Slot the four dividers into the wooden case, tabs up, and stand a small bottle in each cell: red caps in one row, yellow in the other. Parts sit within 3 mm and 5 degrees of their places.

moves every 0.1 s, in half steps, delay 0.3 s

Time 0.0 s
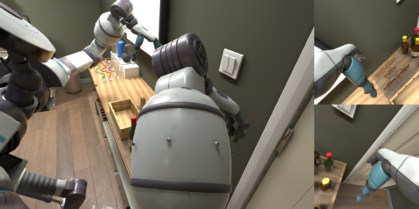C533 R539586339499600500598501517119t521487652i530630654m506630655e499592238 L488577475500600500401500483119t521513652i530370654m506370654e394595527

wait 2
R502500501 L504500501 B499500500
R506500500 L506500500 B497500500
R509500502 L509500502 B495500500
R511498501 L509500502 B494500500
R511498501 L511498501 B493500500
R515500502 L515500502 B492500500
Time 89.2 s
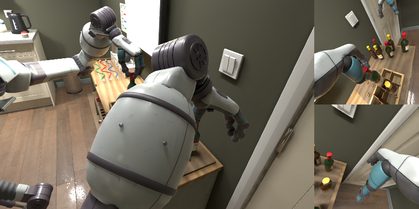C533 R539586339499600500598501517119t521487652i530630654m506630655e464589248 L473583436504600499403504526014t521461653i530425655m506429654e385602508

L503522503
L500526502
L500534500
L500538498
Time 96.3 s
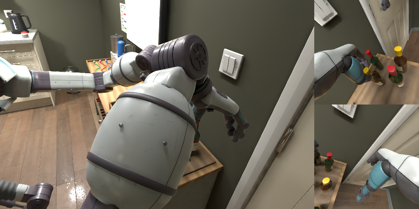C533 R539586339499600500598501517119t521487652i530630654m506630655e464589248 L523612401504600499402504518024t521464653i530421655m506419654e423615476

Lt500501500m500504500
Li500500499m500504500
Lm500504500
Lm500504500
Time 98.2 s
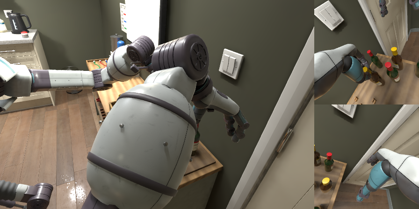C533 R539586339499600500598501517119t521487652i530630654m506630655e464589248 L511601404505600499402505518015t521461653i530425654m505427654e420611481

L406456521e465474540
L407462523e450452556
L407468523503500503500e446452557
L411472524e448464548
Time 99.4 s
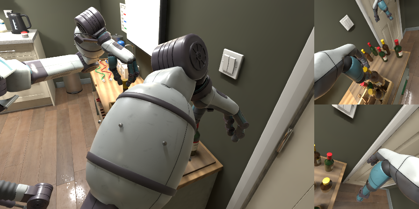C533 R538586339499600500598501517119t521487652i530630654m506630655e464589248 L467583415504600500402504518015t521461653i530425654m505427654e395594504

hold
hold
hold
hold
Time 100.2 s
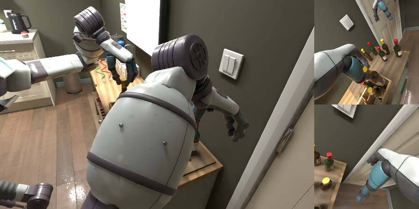C533 R539586339499600500598501517119t521487652i530630654m506630655e464589248 L466583415504600500402504518015t521461653i530425654m505427654e395594505

L498526500
L500532498
L500536500
L500540500
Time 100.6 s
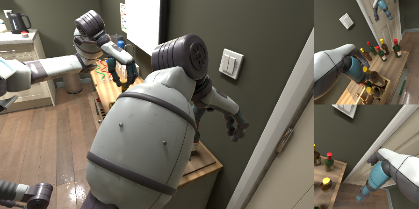C533 R539586339499600500598501517119t521487652i530630654m506630655e464589248 L466588416504600497402504518015t521461653i530425654m505426654e391597506

L498542500
L500546500
L500552500
L500550500
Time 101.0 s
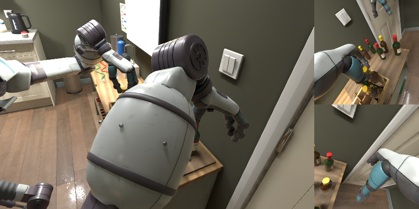C533 R539586339499600500598501517119t521487652i530630654m506630655e464589248 L466596416504600497402504518015t521461653i530425654m505426654e387601507

L500542500
L500528500
L498516499
L500506498
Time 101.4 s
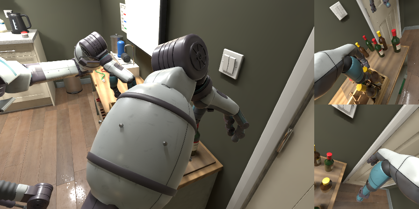C533 R539586339499600500598501517119t521487652i530630654m506630655e464589248 L466606416504600497402504518015t521461653i530425654m505426654e383605508

L500500500
hold
hold
hold
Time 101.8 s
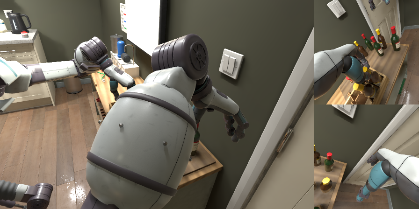C533 R539586339499600500598501517119t521487652i530630654m506630655e464589248 L466609416504600497402504518015t521461653i530425654m505426654e381607509

hold
hold
hold
hold
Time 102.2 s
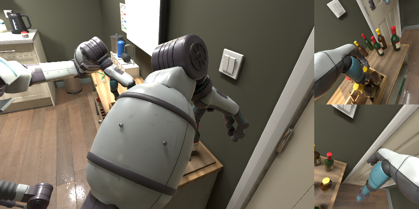C533 R539586339499600500598501517119t521487652i530630654m506630655e464589248 L466609416504600497402504518015t521461653i530425654m505426654e381607509

L500502500t500489497i500509497
L502506500
L502508500
L501508498t500492498i499506498m501503499
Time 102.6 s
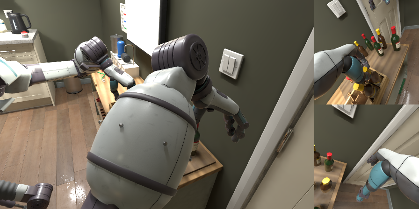C533 R539586339499600500598501517119t521487652i530630654m506630655e464589248 L466609416504600497402504518015t521461653i530425654m505426654e381607509

L500506498t500497500i500502500m500501500
L500506500t500501500i500499500m500499500
hold
Li500499500m500499500
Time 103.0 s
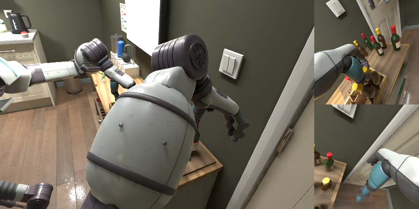C533 R538586339499600500598501517119t521487652i530630654m506630655e464589248 L466611415504600497402505518015t521461653i530425654m506426654e381608509

Lt500500499i500498500m500498500
L500502500t500502500i500496500m500497500
Lt500507500i500492500m500492500
Lt501508500m500492500
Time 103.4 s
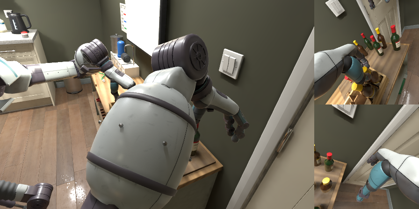C533 R539586339499600500598501517119t521487652i530630654m506630655e464589248 L466612416504600497402504518018t521463653i530424654m505425654e381608509

Lt501505500
Lt501500500
L500492500
L500480500t500499500i500499500m500499500e506486500
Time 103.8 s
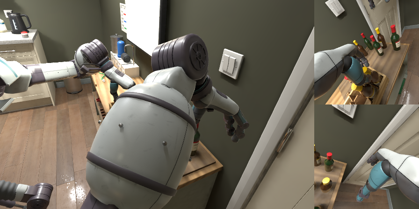C533 R538586339499600500598501517119t521487652i530630654m506630655e464589248 L466612416504600497402504518033t521470653i530416654m505417654e381608509

L500468500
L500460500
L510462491
L524466480
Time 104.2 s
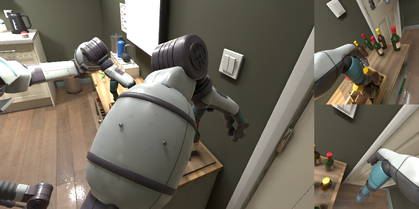C533 R539586339499600500598501517119t521487652i530630654m506630655e464589248 L466609416504600497402505518033t521469653i530415655m505415654e381607509

L545472466
L566474450
L580482439502498500500
L585492435
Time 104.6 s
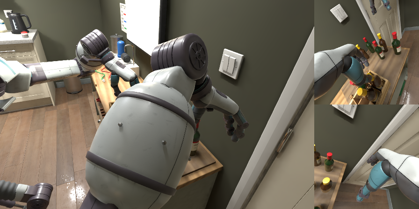C533 R538586339499600500598501517119t521487652i530630654m506630655e464589248 L471601412504600497402504518034t521469653i530415655m505415654e392604504

L585502435501500498500
L583508436e573498438
L580512439501500496500e562496443
L574512442
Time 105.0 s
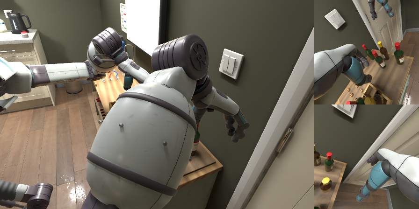C533 R539586339499600500598501517119t521487652i530630654m506630655e464589248 L487598400503600498401504517034t521469653i530415655m505415654e408604494

L562508451
L550506461501500498500
L535504475
L521504484
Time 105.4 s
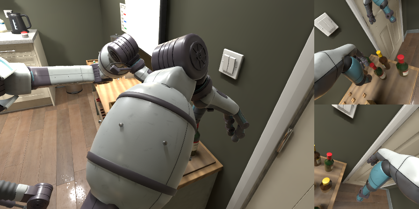C533 R539586339499600500598501517119t521487652i530630654m506630655e464589248 L503600388504600498402504517034t521469653i530415655m505415654e422603481

L509502494
hold
L500500500
hold
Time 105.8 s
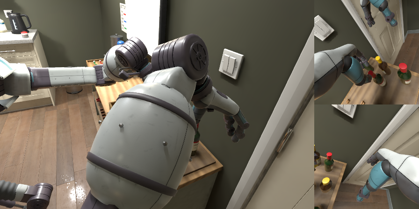C533 R539586339499600500598501517119t521487652i530630654m506630655e464589248 L510601382504600499402504517034t521469653i530415655m505415654e429603474

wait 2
L500510500
L502520500
L502534501
L502542501t500499500i500501500m500501500
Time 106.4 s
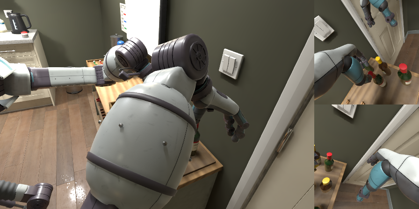C533 R539586339499600500598501517119t521487652i530630654m506630655e464589248 L510601382505600499402505517034t521469653i530415655m505415654e429603474

L500542500t500496500i500505500m500504500
L500534500
L500522500t500496500i500505500m500504500
L500514500t500497500i500505500m500504500
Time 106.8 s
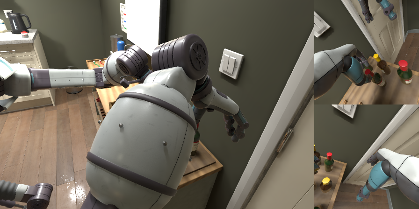C533 R539586339499600500598501517119t521487652i530630654m506630655e464589248 L510610383505600499402505517031t522468653i530416655m505416654e427608475

Lt500497500i500505500m500504500
Lt500497500i500505500m500504500
Lt500497500i500505500m500504500
Lt500502500i499500500m500504500
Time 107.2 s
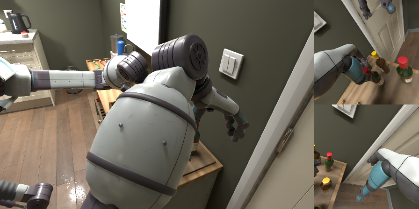C533 R538586339499600500598501517119t521487652i530630654m506630655e464589248 L510613383505600499402505517021t522463653i530423655m505422654e426610475

Li500500499m500504500
Lm500505500
Lm500505500
Lt500499500m501500500
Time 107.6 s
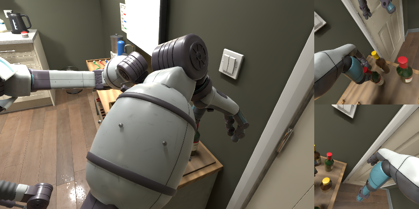C533 R538586339499600500598501517119t521487652i530630654m506630655e464589248 L510613383505600499402505517019t522464653i530424655m505426654e426610475

Lt500494499i500502499m501500499
Lt500493499i500503499
Lt500493499i500504499m500502499
Lt500493498i499505499
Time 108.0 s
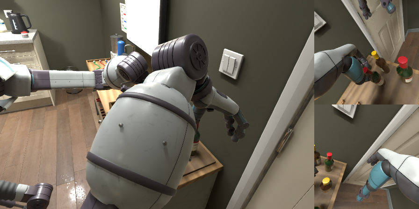C533 R539586339499600500598501517119t521487652i530630654m506630655e464589248 L510613383505600499402505517018t522464653i530424654m506428654e426610475

Lm500503499
Lt501492499i499506499m500504499
Lt501492499
hold
L500492500
L500482500e504484501
L496470507t501491497i500506498
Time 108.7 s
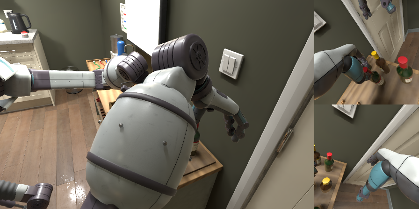C533 R538586339499600500598501517119t521487652i530630654m506630655e464589248 L510613383505600499402505517015t521462653i529425655m506429655e426610475

L488462517t501490497i500507497m500503498
L474450535t501489496i500508497
L464444554t501488497m500504498
L455442567
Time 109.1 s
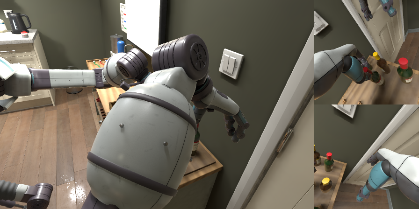C533 R539586339499600500598501517119t521487652i530630654m506630655e464589248 L509608384505600499402505517015t522462653i530425654m506429654e426607476

L448444573
L444446574e448472556
L442450574e441472560
L442454572
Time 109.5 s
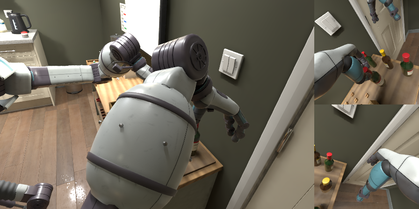C533 R539586339499600500598501517119t521487652i530630654m506630655e464589248 L500597397506600499402506517014t522462653i530426654m505429654e418603486

L441460570
L449466560
L457472550
L468480537
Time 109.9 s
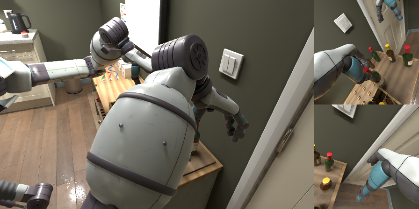C533 R539586339499600500598501517119t521487652i530630654m506630655e464589248 L488588413506600499402506517014t522462653i530425654m505429654e405598497

L477486524500502502500
L487490514
L492494510
L495496505
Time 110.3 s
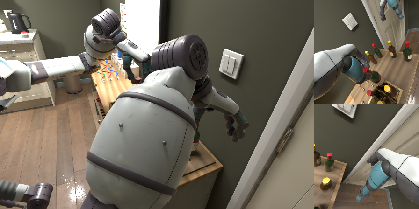C533 R538586339499600500598501517119t521487652i530630654m506630655e464589248 L481583421505600499402506518014t522462653i530425654m505429654e397596503

hold
hold
hold
hold
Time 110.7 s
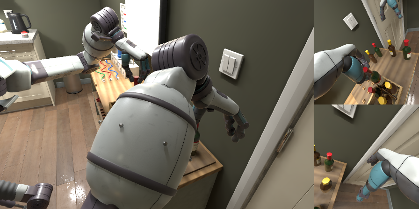C533 R539586339499600500598501517119t521487652i530630654m506630655e464589248 L479583422505600499402505518014t522462653i530425654m505429654e396596504

hold
hold
L502506500
L502516500500500502500
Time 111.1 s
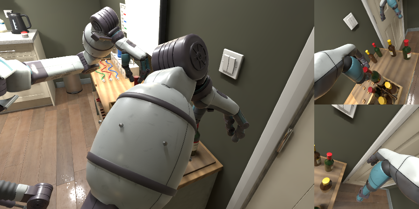C533 R539586339499600500598501517119t521487652i530630654m506630655e464589248 L479583422505600499402505518014t522462653i530425654m505429654e396596504

L502524501
L500528502t500488497m501502499
L500534500
L500536500
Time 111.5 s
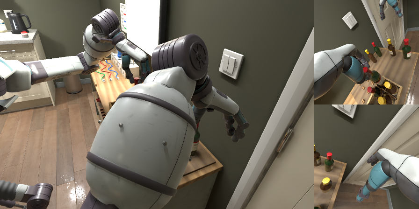C533 R539586339499600500598501517119t521487652i530630654m506630655e464589248 L480586422504600499402504518014t522462653i530425654m505429654e395597504

L500538500
L498540500e481514507
L498548499e476516510
L500552500
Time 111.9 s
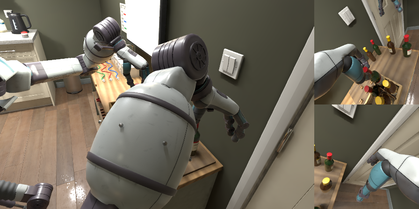C533 R539586339499600500598501517119t521487652i530630654m506630655e464589248 L480593423504600499402504518015t521462653i530425654m506429654e393600504

L500548500
L500540500
L500528500
L500516500
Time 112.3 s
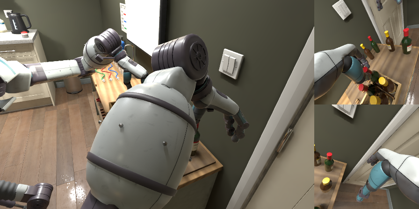C533 R539586339499600500598501517119t521487652i530630654m506630655e464589248 L480605422504600499402504518015t521462653i530425654m506429654e388605506

L500506498
hold
hold
hold
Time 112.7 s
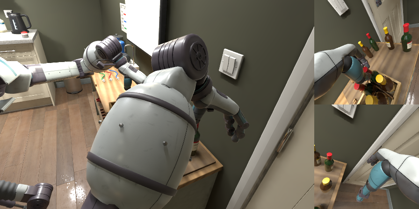C533 R539586339499600500598501517119t521487652i530630654m506630655e464589248 L480609422504600499402504518015t521462653i530425654m506429654e386607507

hold
hold
hold
hold
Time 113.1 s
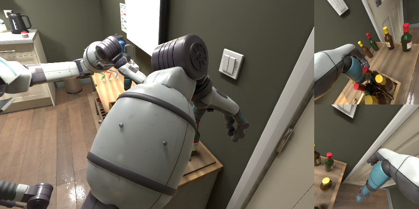C533 R539586339499600500598501517119t521487652i530630654m506630655e464589248 L480609422504600499402504518015t521462653i530425654m506429654e386607507

hold
L499502502
L499506502
L499506502
L498506500t501491497i500506498m500502499
L498506500t500497500i500502500m500501500
L500504500t500501500i500499500m500499500
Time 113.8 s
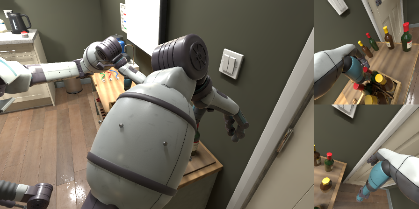C533 R539586339499600500598501517119t521487652i530630654m506630655e464589248 L480611423504600499402504518015t521462653i530425654m506429654e385608507

L500504500
Lt500501500i500499500m500499500
Lt500501500i500499500m500499500
Lt500503500i500497500m500496500
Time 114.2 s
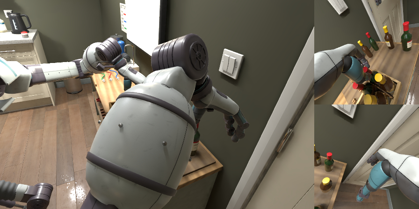C533 R538586339499600500598501517119t521487652i530630654m506630655e464589248 L480611423504600499402504518016t521463653i530425655m506428654e385608507

Lt500507500i500492500m500490500
Lt500505500m500489500
Lt500502500i500496500m500493500
hold
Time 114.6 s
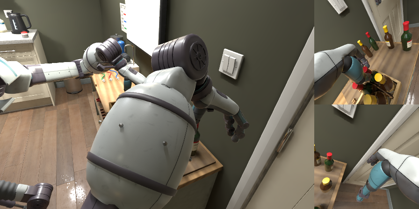C533 R539586339499600500598501517119t521487652i530630654m506630655e464589248 L480612423504600499402504518022t521465653i530422654m506425654e384608507

L500490500
L500478500i500499500m500499500
L500464500
L504456499m500499500
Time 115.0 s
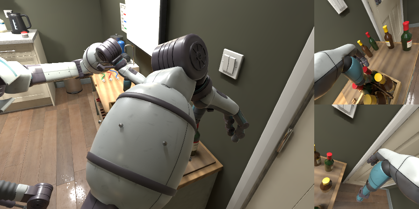C533 R539586339499600500598501517119t521487652i530630654m506630655e464589248 L480612423504600499402504518033t521469653i530416654m506416654e384608507

L522456497
L546462493
L573472488e564486467
L597480484
